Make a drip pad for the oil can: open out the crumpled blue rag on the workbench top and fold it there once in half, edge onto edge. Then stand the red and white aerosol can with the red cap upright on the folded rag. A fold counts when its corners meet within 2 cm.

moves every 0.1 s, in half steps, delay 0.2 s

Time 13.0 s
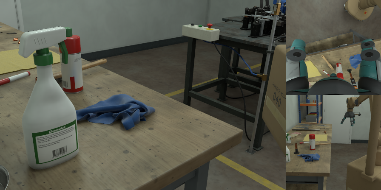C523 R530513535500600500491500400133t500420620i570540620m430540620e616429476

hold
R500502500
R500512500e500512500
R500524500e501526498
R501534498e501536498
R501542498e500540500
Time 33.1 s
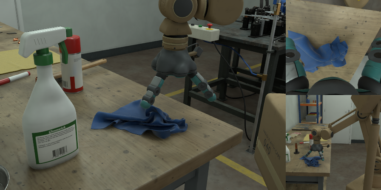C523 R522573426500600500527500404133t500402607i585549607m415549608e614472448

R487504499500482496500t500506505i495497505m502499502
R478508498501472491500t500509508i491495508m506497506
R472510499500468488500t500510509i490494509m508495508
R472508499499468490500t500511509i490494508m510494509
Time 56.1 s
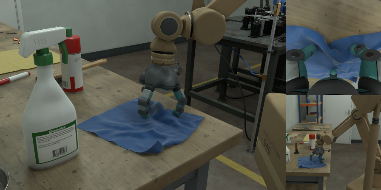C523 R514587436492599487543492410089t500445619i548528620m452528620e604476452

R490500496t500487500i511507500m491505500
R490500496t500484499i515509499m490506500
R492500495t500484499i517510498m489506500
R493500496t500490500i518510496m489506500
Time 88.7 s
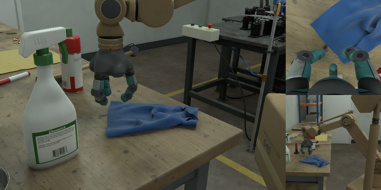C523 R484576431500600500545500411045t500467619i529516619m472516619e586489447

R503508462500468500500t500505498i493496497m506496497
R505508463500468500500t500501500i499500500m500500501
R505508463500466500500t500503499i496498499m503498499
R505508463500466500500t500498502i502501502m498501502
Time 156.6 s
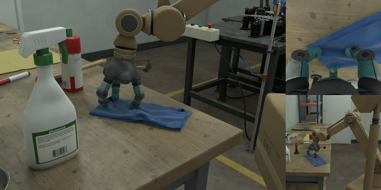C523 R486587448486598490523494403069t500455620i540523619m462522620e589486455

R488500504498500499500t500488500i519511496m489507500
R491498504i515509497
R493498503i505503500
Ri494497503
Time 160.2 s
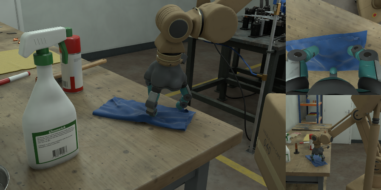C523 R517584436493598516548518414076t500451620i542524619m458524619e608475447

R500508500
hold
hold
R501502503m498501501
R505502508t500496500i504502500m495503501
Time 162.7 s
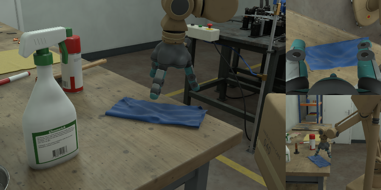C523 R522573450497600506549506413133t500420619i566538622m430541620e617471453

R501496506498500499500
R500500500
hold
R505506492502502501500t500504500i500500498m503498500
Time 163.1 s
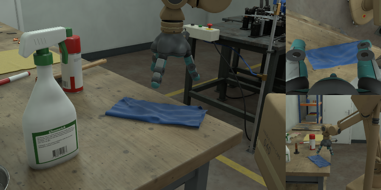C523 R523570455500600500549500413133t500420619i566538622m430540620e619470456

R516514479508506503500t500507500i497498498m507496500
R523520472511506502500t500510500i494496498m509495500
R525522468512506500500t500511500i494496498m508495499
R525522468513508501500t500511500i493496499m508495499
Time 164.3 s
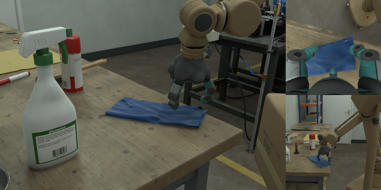C523 R533580441497598518538518409080t500451620i544526620m456525620e620470450

Rt500512500i489494500m511494500
Rt500509500i489494500m511494500
Rt500506499i495497499m505497499
Rt500505499i494497499m506497499
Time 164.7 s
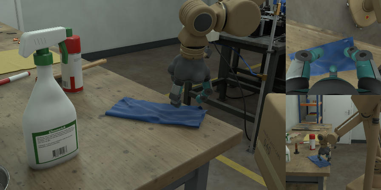C523 R533580441497598517539517409054t500465620i533519620m467519620e620470450

Rt500503499
Rt500506497i492495496m508495496
Rt500501500i498499500m502499500
Rt500502500i497499499m503498499
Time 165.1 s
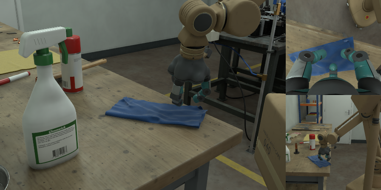C523 R533580441497598517539517409040t500470619i527516619m473515619e620470450

Rt500498502i502501502m498501502
Rt500501500i498499500m502499500
Rt500499501i501501501m499501501
Rt500499500
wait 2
R500522500
R499544502
R497542501
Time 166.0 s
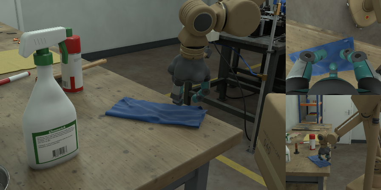C523 R533580441497598517539517409037t500471619i525514619m475514619e620470450

R500526500
R501512498
R500506500
hold
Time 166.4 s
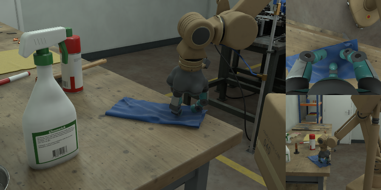C523 R533588441497598517539517409037t500471619i525515619m476514619e614472449

Rm497502502
R499504502t500498500i503502501m494503502
R488504500t500494500i507504500m490506502
R475502498t500491500i511506500m486508502
R469502497t500489500i514508500m481511502
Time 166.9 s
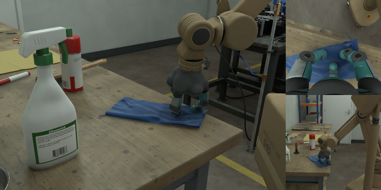C523 R533588441497598517539517409037t500470619i526515619m476514618e614472449

R471502498501500503500t500488500i517510500m478513501
R471500498t500488500i519511499m475515500
R472502496499500502500t500488500i520511498m472516498
R482504498t500489500i520511497m473516497
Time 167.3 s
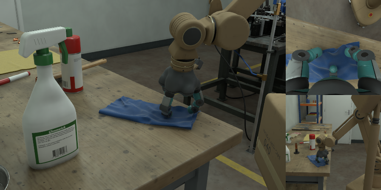C523 R527588440496598517539517409064t500457619i538522619m465520618e611474449

R493504500i516509498m476514497
Ri503502500m481511497
R498504499503500499500i494496502m489507498
Ri491495502m496502500
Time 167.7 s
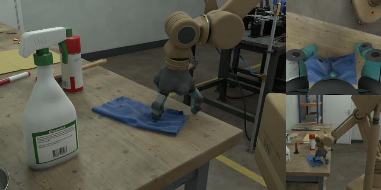C523 R524587440495599516539516409104t500446620i557533617m442533616e609474448

R499488502i492496502m502499502
R498464503i493496502m506496504
R499448513498500499500m513493504
R497446527494500498500i498499500m514492503
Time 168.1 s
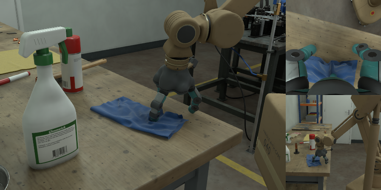C523 R523586440495599516539517409104t500445620i550529619m436537616e609474448

R492452542488500497500
R490458553486500496500m507496501
R491460558484500495500
R490460557483502496500
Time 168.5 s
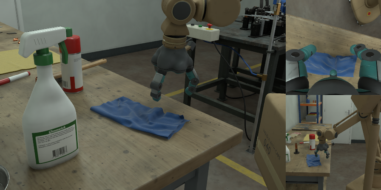C523 R522574447497599510539510408092t500445620i547527619m449529619e616471452

R493470545488502497500
R499486521
hold
hold
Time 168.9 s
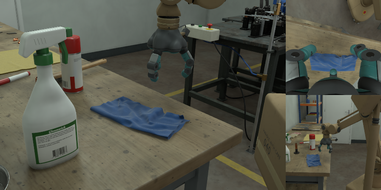C523 R520567458500600500538500408090t500445620i547527619m452528620e618471456

hold
R498508480500492500500t500504500i497498500m503498500
R498516458500484500500t500507500i494496500m506497500
R499518450500484500500t500510500i491495500m508495500
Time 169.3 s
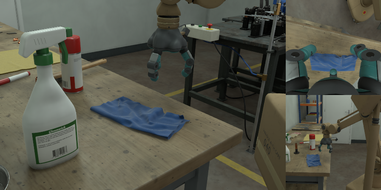C523 R521567457500600500539500408090t500445620i547527619m452528620e618471456

R501516451500484500500t500511500i490494500m510494500
R498516451499484497500t500512500i490494500m510494500
R498518451499484497500t500512500i490494500m511494500
R498518451500482500500t500512500i490494500m511494500
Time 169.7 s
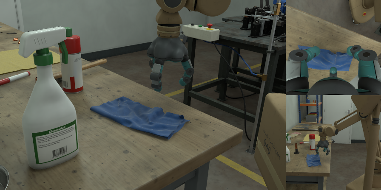C523 R520571446500600500551500414070t500456620i539522619m460523620e616471454

R499516452500482500500t500503500i496498500m505497500
R499516452498484499500t500505498i494497498m507496497
R499516452498484499500t500502500i499499500m502499499
R501516451500484500500t500504500i496498500m504498500
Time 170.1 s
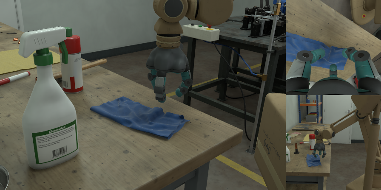C523 R520575435501600501561500421049t500466620i530518620m469518620e612473451

R498516454500484500500t500502499i497498499m504498499
R498510473t500508497i489494495m511494495
Rt500501500i499499500m501499500
R503498499t500501500i498499499m502499499
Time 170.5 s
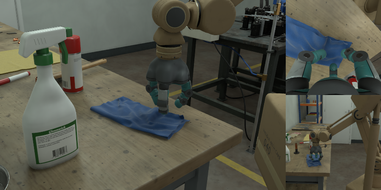C523 R519579425502600501570500429040t500470619i527515619m474515619e609475447

Rt500505498i494497497m506497497
Rt500498501i502501502m497501502
hold
R499514502
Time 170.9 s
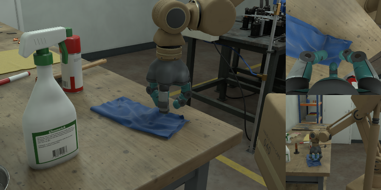C523 R519579425502600501570499429029t500474617i522512616m479512616e608475447

R499538502
R500548500
R500540500
R502524501
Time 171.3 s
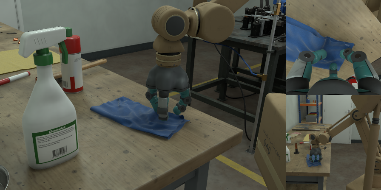C523 R519585425502600501570499429038t500470619i525515619m474515619e606476446

hold
R500506500
Rt500499501i501501500
hold
R502506501t500494501i505503500m495503501
R506506502t500489501i509505500m491505501
R509506501t500484501i513508500m486508501
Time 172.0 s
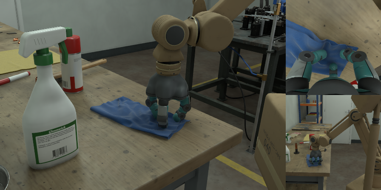C523 R519588425501600501570500429038t500471619i525515619m475515619e603477446

R510506504t500480501i516509500m482510500
R510506504t500478500i517510499m479512499
R508506503t500476499i519511499m478513499
R505506503t500478499i516509499m480511499
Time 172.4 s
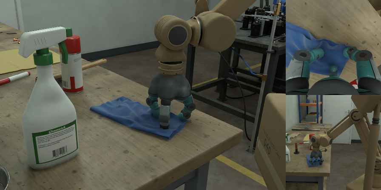C523 R521588425501600501570500429057t500461619i534520619m468519618e604477446

Ri506504500m484509499
R500504500500500500500t500494500i498499501m494504501
Rt500510501i488493501m509495501
Rt500518500i482489499m518490499
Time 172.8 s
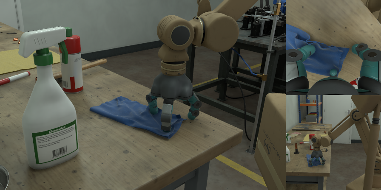C523 R522589426501600501570500429095t500440618i551529618m452528617e605476446

Rt500520498i480489496m521488497
Rt500516498m518490496
Rt500512499i491495498m511494498
Rt500506500i497498500m504498500
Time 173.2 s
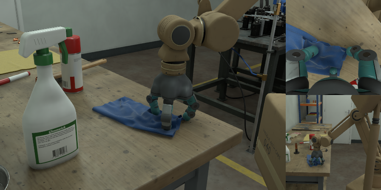C523 R522588426500600501570500429067t500453618i536521618m464521617e605476446

Rt500503501i501500502m500500502
Ri502501502
Rt500499502i503502502m498501502
Rm498501502
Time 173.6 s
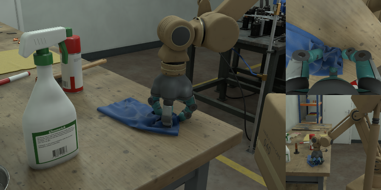C523 R522589426501600501570500429047t500463617i529517617m473516616e605476446

hold
hold
R500500500i501501501m498501501
R500472504t500502500i497498499m502499499
R500444514t500507498i491495496m508495496
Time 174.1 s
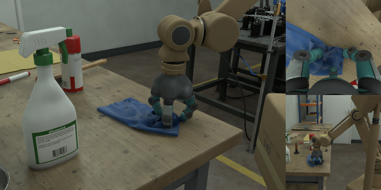C523 R522588426500600501570501429051t500463618i532518618m471517618e605476446

R499438542t500512496i485492493m514492493
R496450566t500511496m513493493
R494458581499500502500t500496503i505503504m494504504
R493460586t500493504i508505506
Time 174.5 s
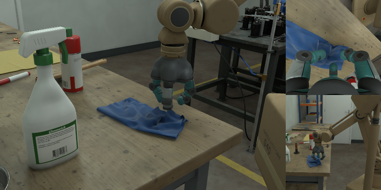C523 R522578432501600501570500429033t500471616i523513615m479512615e611473449

R494460588
R495462582
R497478550
hold
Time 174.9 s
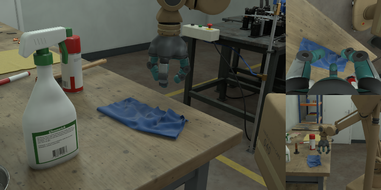C523 R520569451500600500570500429045t500466619i528516619m472516619e616471454

R500500500
hold
hold
hold
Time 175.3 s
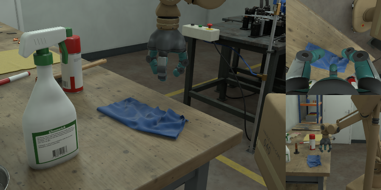C523 R520567455500600500570500429047t500466619i529517620m471517620e618471456

R492512464493512503500t500497500i504502500m497502500
R485526431490526505500t500493500i507504500m494504500
R482532420489532507500t500490500i509505500m491505500
R482530420487532506500t500489500i510506500m490506500
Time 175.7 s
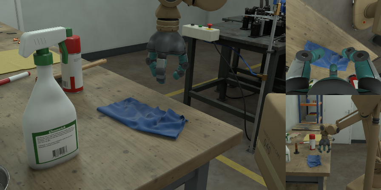C523 R519569450499600497566499424050t500464620i530518620m469518620e617471455

R484530421487532506500t500489500i511506500m489506500
R484528424487528506500t500488500i511506500m489506500
R491516454491518504500
R498504485t500495500
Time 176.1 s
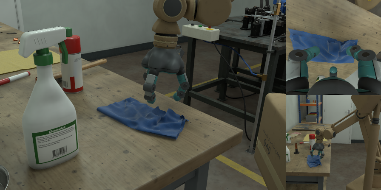C523 R515576432493599490546494411075t500452620i541524620m459524620e612473452

R500500500
hold
R502504501
R500524500
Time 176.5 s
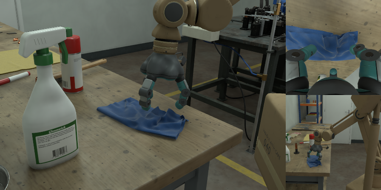C523 R514578428491599487541492409088t500445620i547527620m453527620e610474450

R498546499
R498546499
R502532501
R502516501
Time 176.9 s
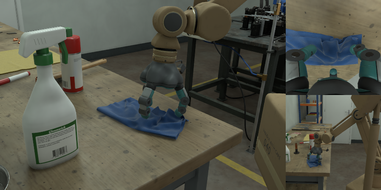C523 R514585428491599487541492409088t500445620i547527620m453527620e607475450

hold
hold
hold
Ri501501500
